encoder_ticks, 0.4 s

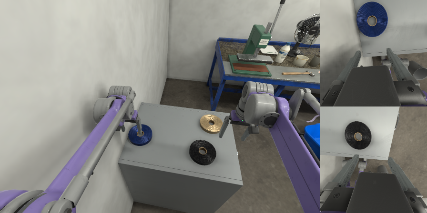R joints 5 12 88 1 80 -5, 470 -217 220, 0 0 -100, 0 -100 0, 80. L joints 6 7 98 2 74 -6, 453 226 179, 10 0 -100, 0 -100 0, 70. Torso joints 205. Camera 42 15 774, 70 13 -70, 18 -98 0
2103,2187,3051,2059,2953,1993,80,2118,2132,3163,2068,2889,1976,70,205

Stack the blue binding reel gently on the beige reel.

2126,2158,3063,2062,2954,1969,80,2088,2152,3287,2072,2717,2001,70,205
